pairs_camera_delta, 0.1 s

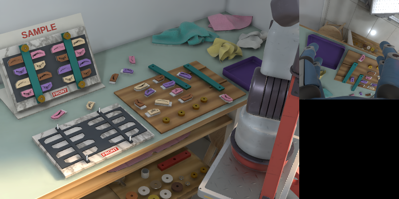R 456 -147 1694, -5 81 59, -46 51 -73, 126, tips 18 -74 147, 18 74 147, -18 74 147, -18 -74 147. Base. Camera 1051, 5 -81 -59

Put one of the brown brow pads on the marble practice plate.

position x=-1 y=+18 z=+13 rotation rx=+0.0 ry=+0.0 rz=-0.1 | base forward=+0 left=+0 turn_left=+0.0
